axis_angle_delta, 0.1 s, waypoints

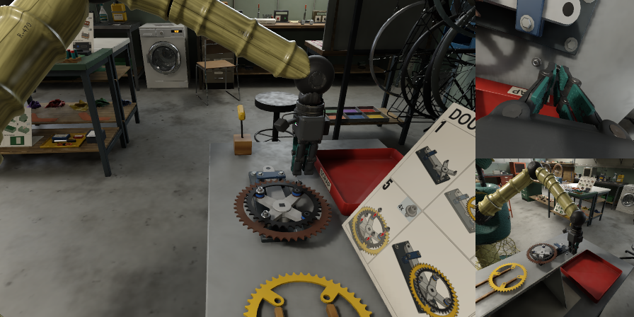R 736 -494 914, -1 0 -100, 81 59 0, 8. Base. Camera 75 -714 1312, 74 47 -48, 53 -85 0

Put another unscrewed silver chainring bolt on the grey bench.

position: 0.0 0.1 -0.1; rotation: -0.46 -0.75 0.48 0.3; gripper: 0.6
base: 0.0 0.0 0.0
